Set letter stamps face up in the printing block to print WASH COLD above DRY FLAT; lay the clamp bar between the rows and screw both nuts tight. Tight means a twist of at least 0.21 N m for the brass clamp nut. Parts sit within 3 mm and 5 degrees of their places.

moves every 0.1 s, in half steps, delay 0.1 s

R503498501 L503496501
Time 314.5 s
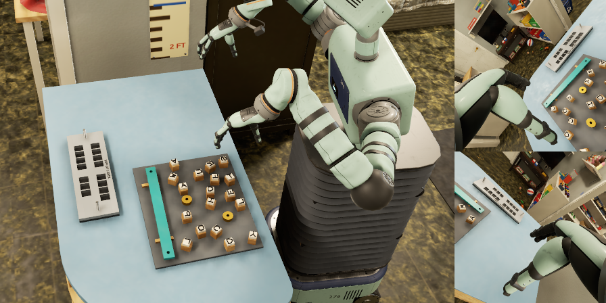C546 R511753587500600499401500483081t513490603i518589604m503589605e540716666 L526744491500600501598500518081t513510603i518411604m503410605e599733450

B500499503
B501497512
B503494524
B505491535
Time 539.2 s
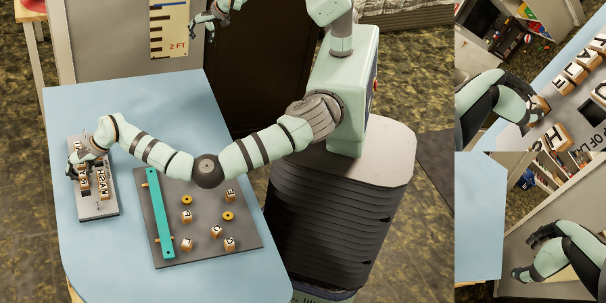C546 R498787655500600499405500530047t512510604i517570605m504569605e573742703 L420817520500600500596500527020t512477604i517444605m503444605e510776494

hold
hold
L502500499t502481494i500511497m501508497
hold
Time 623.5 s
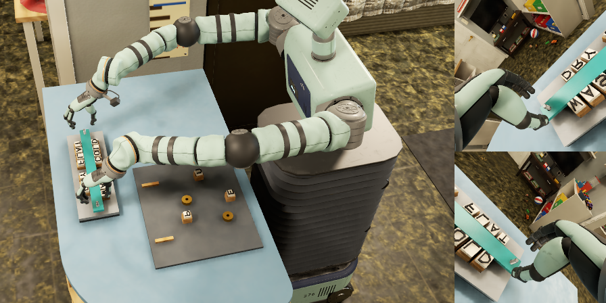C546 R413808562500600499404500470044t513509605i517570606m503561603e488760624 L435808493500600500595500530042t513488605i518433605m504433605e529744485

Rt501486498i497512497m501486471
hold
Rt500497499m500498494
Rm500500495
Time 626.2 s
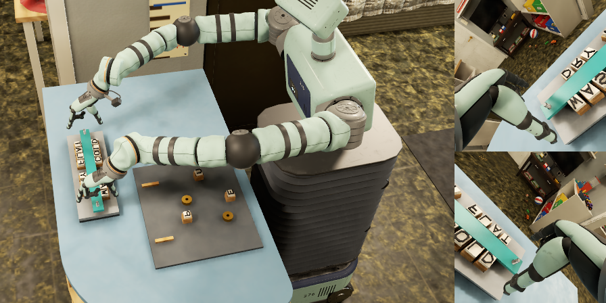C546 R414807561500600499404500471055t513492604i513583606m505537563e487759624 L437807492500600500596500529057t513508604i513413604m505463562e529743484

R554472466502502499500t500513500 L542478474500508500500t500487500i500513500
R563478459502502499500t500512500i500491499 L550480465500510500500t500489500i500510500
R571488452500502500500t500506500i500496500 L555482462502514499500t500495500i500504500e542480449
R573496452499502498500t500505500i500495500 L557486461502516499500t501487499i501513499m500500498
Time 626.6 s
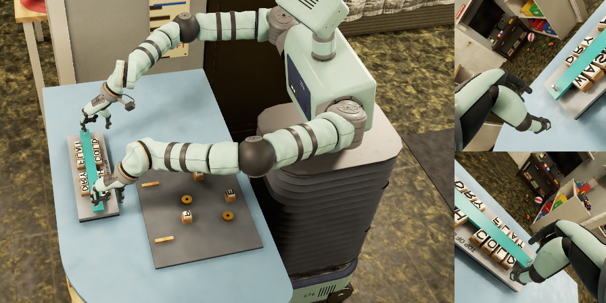C546 R427803553499600499404499472033t513508604i513572605m505537563e487757625 L446804485499600500598501522033t513493604i513430605m505463562e537738474

R573498454t500504500i500496500e501494477 L557492463500518500500t500499500i500501500m501500500
R574498455t500512499i500488499m500500498 L558496465499520498500t500489499i500510499m500500499
R576496455500502500500t500501500i500497500m500499500 L556494465501520497500t499502500i499496500m500500501
R578498454t500498500i500501500m500499500 L556492465502520499500m500500501
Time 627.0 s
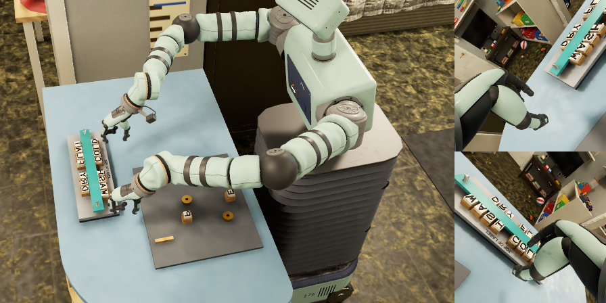C546 R443803542500600499404500473022t513516604i513564605m505537562e487756622 L458802477499600500600501508022t513485604i513437605m505463561e548735462

R576498455m500500501 L557494463500520500500
R573496454 L556496463499520498500
R573498454501502497500 L556500463501520497500t500501500
R572498456 L556498463502520499500
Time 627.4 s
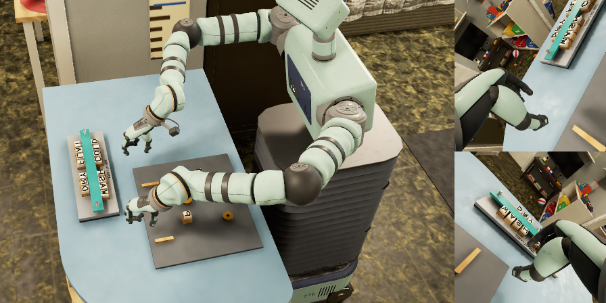C546 R459803531500600499403500474027t513512604i513567605m505536562e489755614 L470802469499600500600501493027t512488604i513433605m505464562e561735453

R572496456 L556496463500520500500
R574496455 L554496466499520498500
R576498455500502500500 L554496464499520498500
R574500455 L556496463500520500500
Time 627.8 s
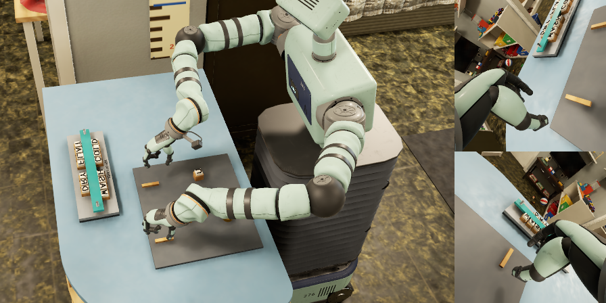C546 R475803520500600500403500475027t513512604i513567605m505537562e492754603 L482802460500600501597501477027t512488604i513433605m505464562e573737448

R574500455 L556496463502518499500
R568504462 L552496467499518498500
R557508467 L546496473499516498500
R541512477 L534496481500512500500
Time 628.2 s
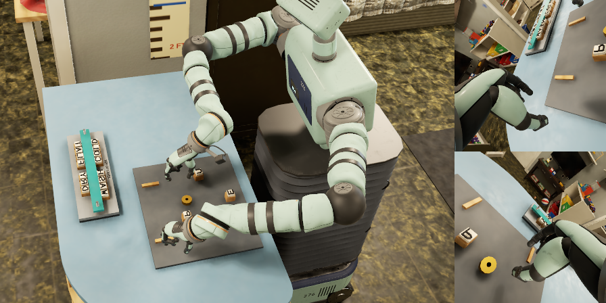C546 R491804511500600500403500476027t513512604i513567605m505537562e497753591 L493802452500600501593501463027t512488604i513433605m505464562e584739444

R527514485 L524496488500510500500
R515508495 L511496494
L504496501
hold
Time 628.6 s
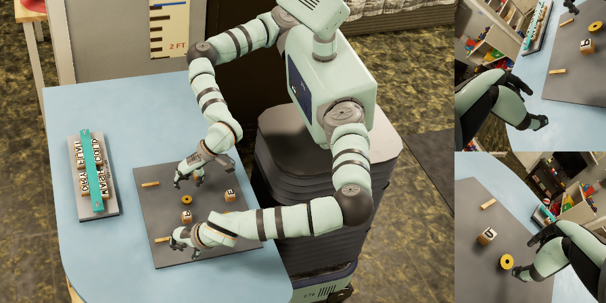C546 R496807507500600500403500476027t513512604i513567605m505537562e501754586 L497802449500600501591501458027t512488604i513433605m505464562e588739444

R501496502
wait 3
R499498504 L499496504
L497498505
hold
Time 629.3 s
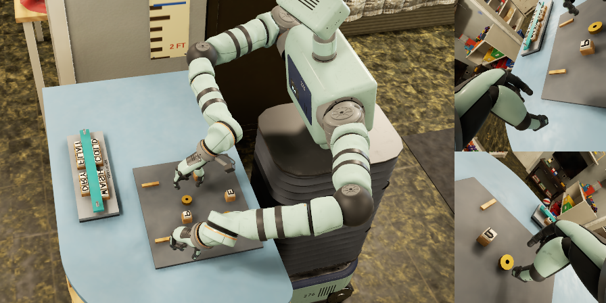C546 R496807507500600500403500476027t513512604i513567605m505537562e501754586 L497802449500600501591501458027t512488604i513433605m505464562e588739444

R501496502
hold
hold
R501504504
R501512502498502501500
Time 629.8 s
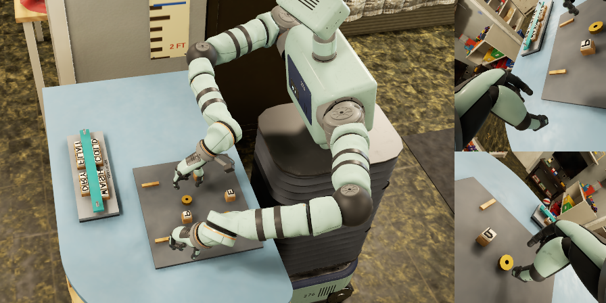C546 R495807507500600500403500476027t513512604i513567605m505537562e501754586 L497802449500600501591501458027t512488604i513433605m505464562e588739444

R501520502
R503526501
R502530499
R502534499
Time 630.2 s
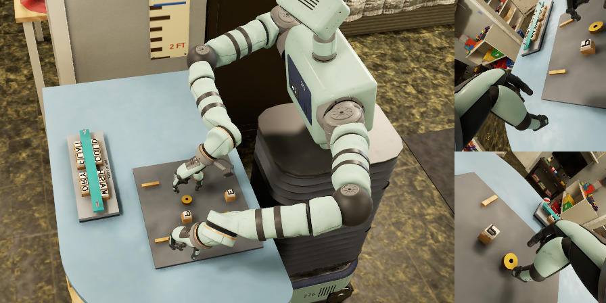C546 R495812507500600499403500477027t513512604i513567605m505537562e501757586 L497802449500600501591500458027t512488604i513433605m505464562e588739444

R501534502
R501528504e505514496
R504522505
R501514504
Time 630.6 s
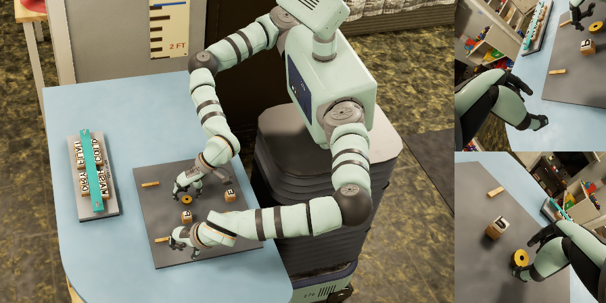C546 R495820507500600499403500477027t513512604i513567605m505537562e502762585 L497802449500600501591500458027t512488604i513433605m505464562e588739444

R501506504
hold
hold
hold
